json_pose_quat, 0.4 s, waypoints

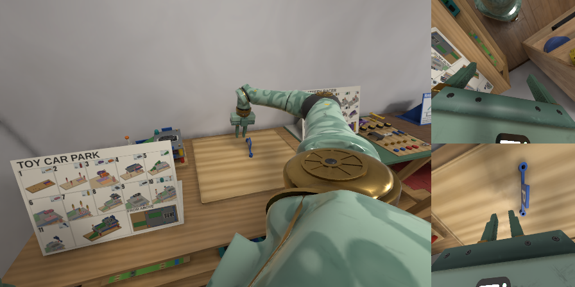R 398 -639 114, -1 0 -100, -76 -65 1, 24. L 386 138 263, -1 -1 -100, -1 100 -1, 110. Base. Head -54 39. Camera 142 -70 543, 46 -63 -62, -81 -59 0
{"right": {"position": [0.398, -0.639, 0.114], "rotation": [0.002, 0.908, -0.420, -0.004], "gripper": 0.024}, "left": {"position": [0.386, 0.138, 0.263], "rotation": [0.003, 0.004, -1.000, 0.003], "gripper": 0.110}, "base": [0.000, 0.000, 0.000], "head": [-0.941, 0.672]}

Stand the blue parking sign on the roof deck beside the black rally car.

{"right": {"position": [0.358, -0.693, 0.100], "rotation": [0.006, 0.894, -0.448, -0.002]}, "left": {"position": [0.386, 0.139, 0.263], "rotation": [0.000, 0.000, -1.000, 0.000]}, "base": [0.000, 0.000, -0.001]}
